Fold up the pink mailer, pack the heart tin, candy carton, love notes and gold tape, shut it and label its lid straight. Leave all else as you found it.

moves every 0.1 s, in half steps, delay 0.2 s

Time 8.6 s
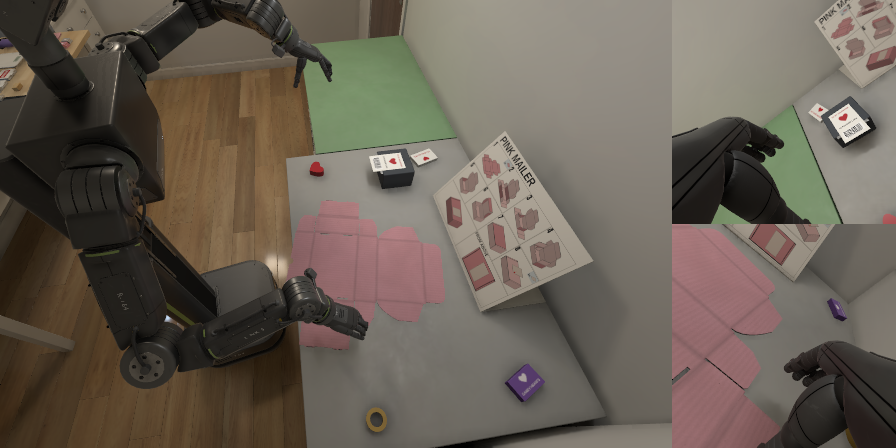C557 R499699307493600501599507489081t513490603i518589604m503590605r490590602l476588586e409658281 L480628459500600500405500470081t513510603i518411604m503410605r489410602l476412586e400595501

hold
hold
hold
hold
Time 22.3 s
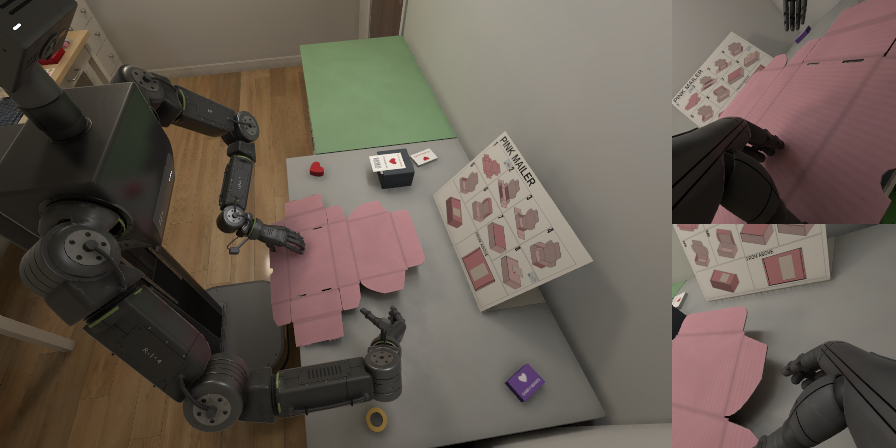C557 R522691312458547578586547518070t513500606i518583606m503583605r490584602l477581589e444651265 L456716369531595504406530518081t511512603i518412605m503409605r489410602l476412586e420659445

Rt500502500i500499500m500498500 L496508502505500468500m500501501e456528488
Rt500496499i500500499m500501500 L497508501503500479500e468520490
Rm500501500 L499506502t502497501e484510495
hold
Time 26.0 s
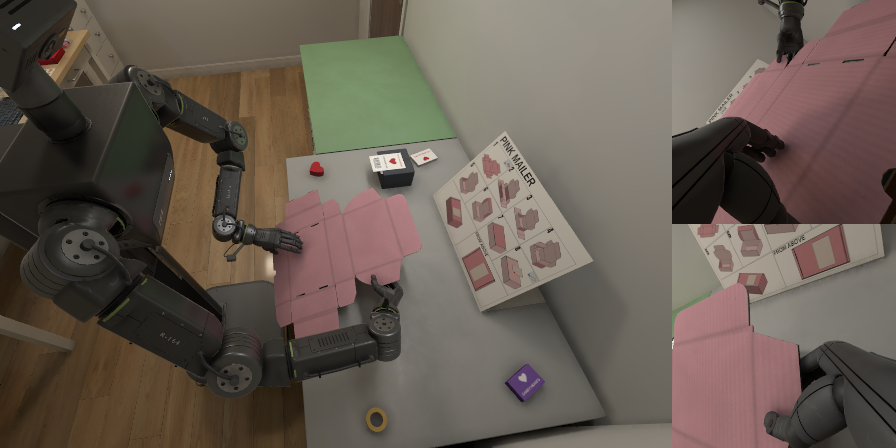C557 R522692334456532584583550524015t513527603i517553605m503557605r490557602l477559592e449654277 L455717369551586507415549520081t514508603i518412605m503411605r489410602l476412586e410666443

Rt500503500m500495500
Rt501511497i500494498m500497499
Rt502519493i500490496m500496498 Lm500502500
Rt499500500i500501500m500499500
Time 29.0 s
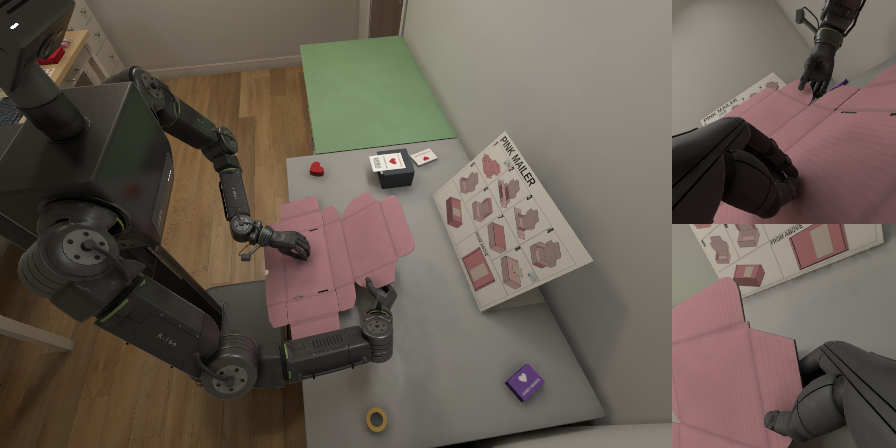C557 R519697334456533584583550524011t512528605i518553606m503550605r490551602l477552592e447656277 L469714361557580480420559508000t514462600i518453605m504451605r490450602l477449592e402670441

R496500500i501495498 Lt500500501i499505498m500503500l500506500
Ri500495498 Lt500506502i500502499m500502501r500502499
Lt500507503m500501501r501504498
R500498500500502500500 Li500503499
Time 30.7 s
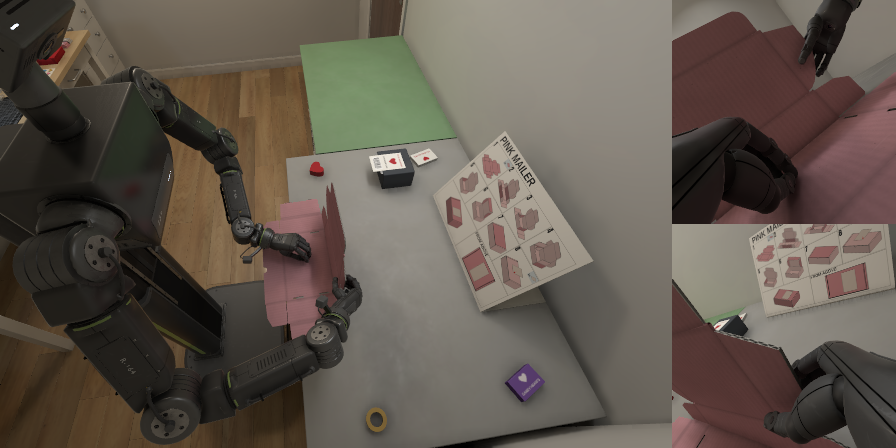C557 R496690332468543585595515528011t512527605i518550604m503552605r490552602l477553592e422663260 L469716361557579480420560509000t513459600i517452605m503452604r489452602l477455592e402670439

R431504494507498453500
R434508493507500453500
R439514493506502452500i501500500
R441524493503502453500r499500500
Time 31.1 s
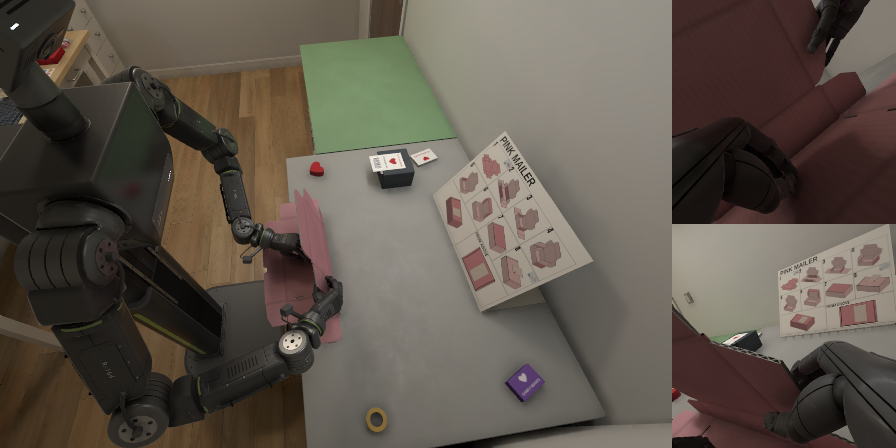C557 R485690331480546586595487529011t512527605i517550605m503552605r490552602l477553592e406666259 L469716361557579480420560509000t513459600i517452605m503452604r489452602l477455592e402670439

R444530492502504454500
R444538492502504454500
R450542493500506458500i500501501
R465532495500506469500r501498499
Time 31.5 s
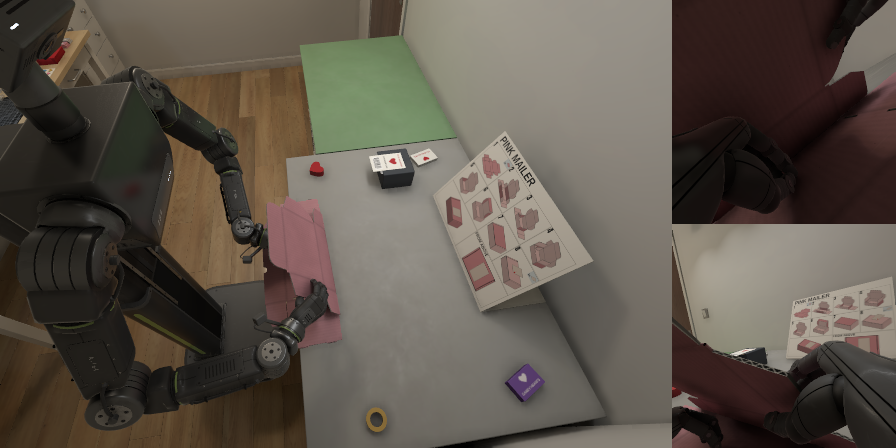C557 R476694330494548587588461527012t512527605i518550605m503553606r489553603l477553592e391670265 L469716361557579480420560509000t513459600i517452605m503452604r489452602l477455592e402670439

R487514499498504487500t500497499i500503500m500500499r501500499l500503500e482502515
R521486508491502506500t500493499i500506499m500504499r501503499l500506500
R552460515482500522500t500498500i500502500m500500499r500499499l500502500
R579448513474498524500t500494500i500506500m501505499r500505499l500505500
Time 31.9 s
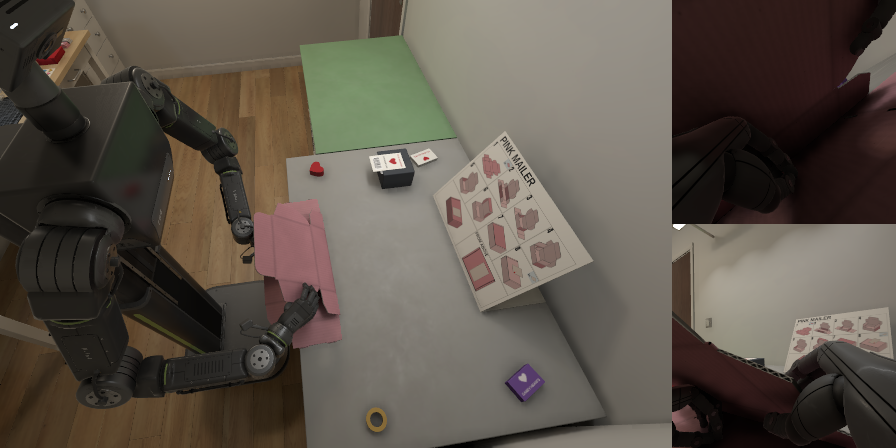C557 R471698329505549587582448525015t512526604i518553605m503555605r489555602l477555592e382672273 L469716361558579480420560508000t513458600i517452605m503451604r489452602l477455592e402671439

R595452506466494517500t500497500i500503500m501504500
R604464495463490508500t500491500i500508500m501511500r500509500l500509500
R606474480461486502500t500497500i499502500m500503501r500502501l500503500
R592484448463484496500t500493500i499507500m499505500r500506501l500506500
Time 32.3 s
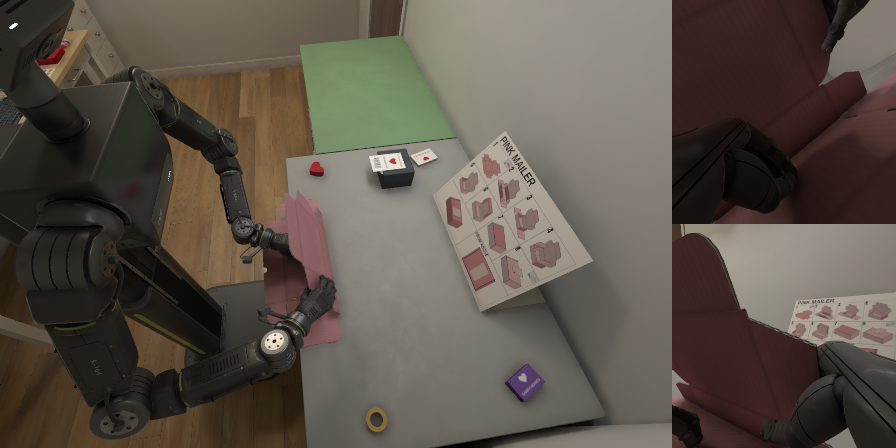C557 R484691331496562579586462534027t512520604i518560605m504559605r490560601l477561592e395668262 L469716361558579480420560508000t513458600i517452605m503451604r489452602l477455592e402670439

R572494420466484491500t500497500i500503500m499501500r500502500l500502500
R550504413471484482500t501492500i500507500m500507500r500507500l500508500
R536514426475482476500t501498500i500501500m500502500r500502500l500502500
R526522450478480470500
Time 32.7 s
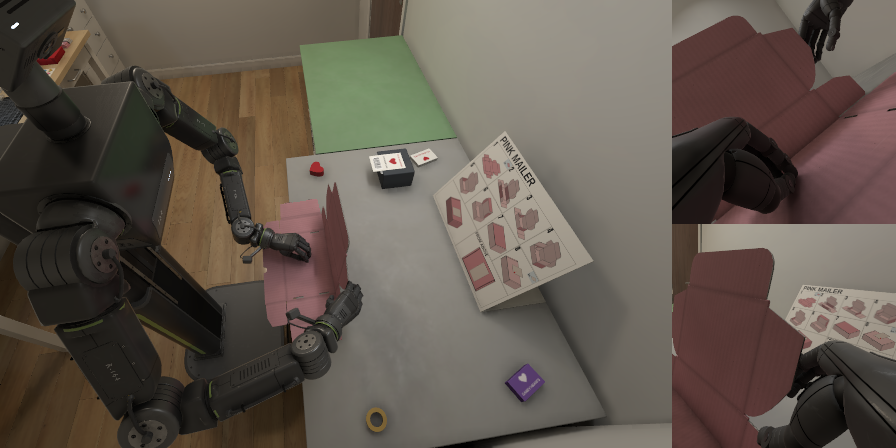C557 R498690322491577564581468549039t512514604i517566605m503565605r489565602l477567592e414662256 L469716361557579480420560508000t513459600i517452605m503451604r489452602l477455592e402670439

R522528471480478467500t500504500i500497500m500497500r500497500l500499499
R518534485481476465500t500504500i500499500m500499500r500496500l500497499
R518536490482476464500t500512499i500494500m500497500r500495500l500495500
R517538491482478464500t500504500i500495500m500496500r500496500l500496500
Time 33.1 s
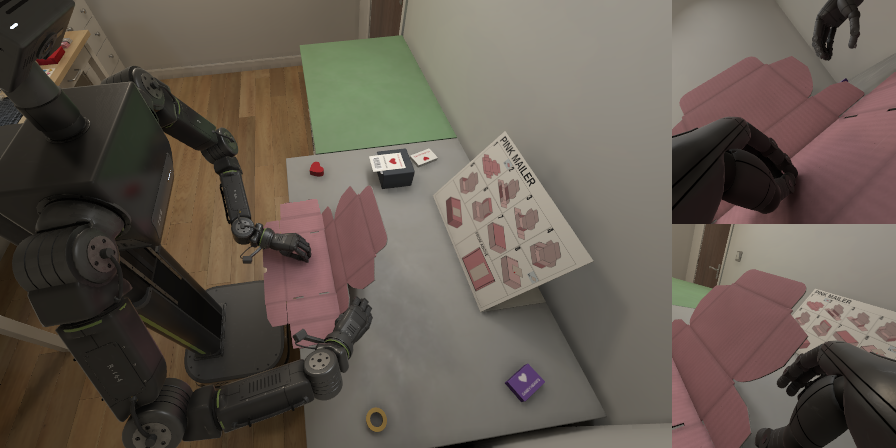C557 R503694313498585553568462563040t513513604i517566605m503566605r489566602l477569592e418660256 L469716361557579480420560508000t513458600i517452605m503451604r489452602l477455592e402670439

R517536491482478464500t500503500i500495500m500495500r500495500l500494500
R517536491481478465500t500502500i500495500m500495500r500495500l500495500
R514534492483478466500t500502500m500495500l500496500
R510526495488484477500t500501500i500498500m500499500
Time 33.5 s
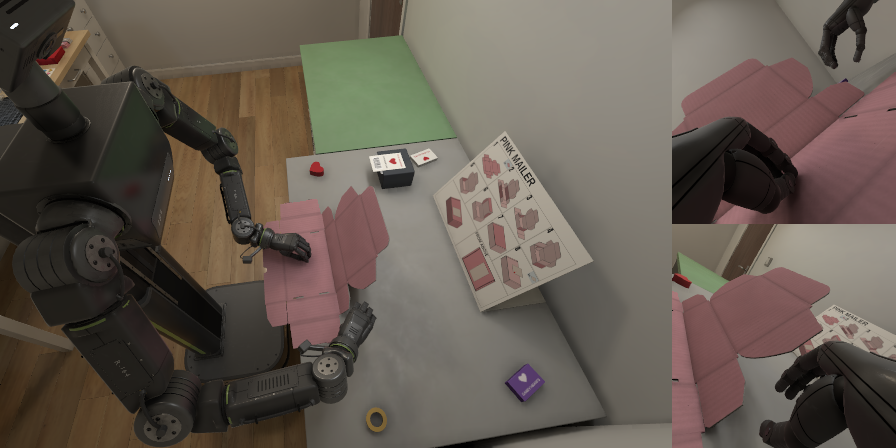C557 R506700311510589545550456575029t513519604i517561605m504562605r489560602l477562592e420662259 L469716361557579480420560508000t513458600i517452605m503451604r489452602l477455592e402670439

Rt501510497i500494498m500497499
Rt500501500i500498500m500499500
Rt500508498i500494499m500497500
Rt499496502i500502501m500499501
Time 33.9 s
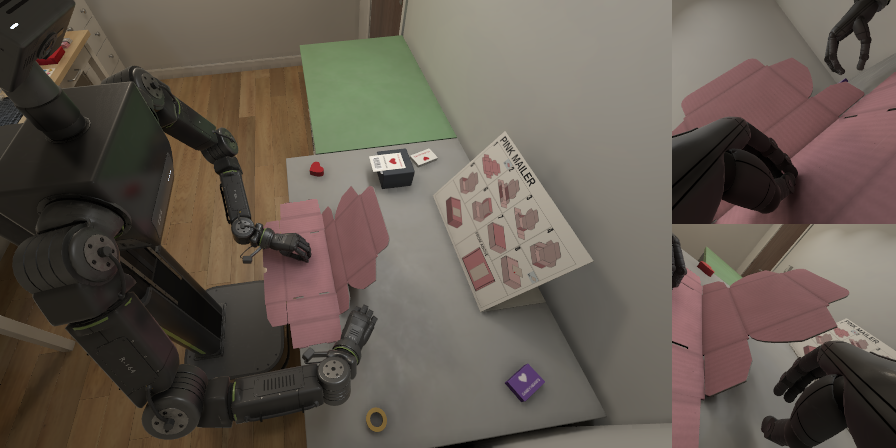C557 R508704310518590540538456581019t513525603i517555605m504558605r490558602l476559592e422663262 L469716361557579480420560509000t513459600i517452605m503451604r489452602l477455592e402670439

hold
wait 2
R503502499t500499500
hold
hold
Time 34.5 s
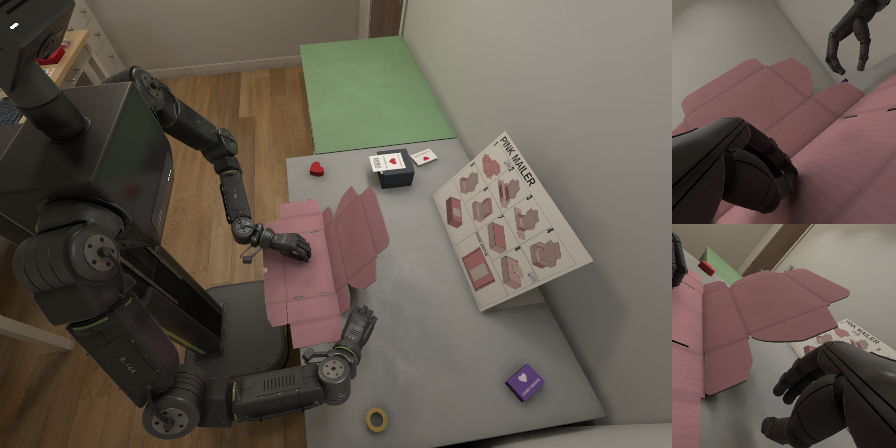C557 R508704310518590540538456581021t512522605i517556605m504557606r490558602l476559592e422663262 L469716361557579480420560509000t513459600i517452605m503451604r489452602l477455592e402670439

hold
R502526515500492500500
R504548533500486500500
R497546543498486499500
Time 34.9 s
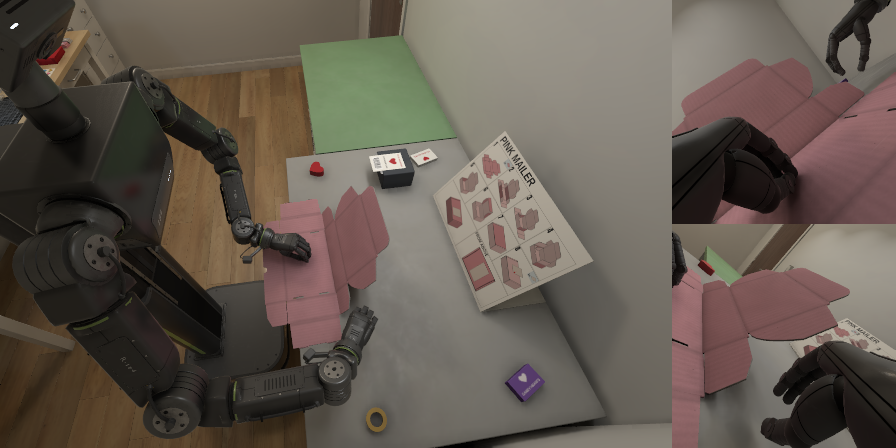C557 R508704310518590540538456581022t512522605i517556605m504557606r490558602l476559592e423663262 L469716361557579480420560509000t513459600i517452605m503451604r489452602l477455592e402670439

R483528544
R461502530498500499500
R440486518500506500500
R424474510500514500500
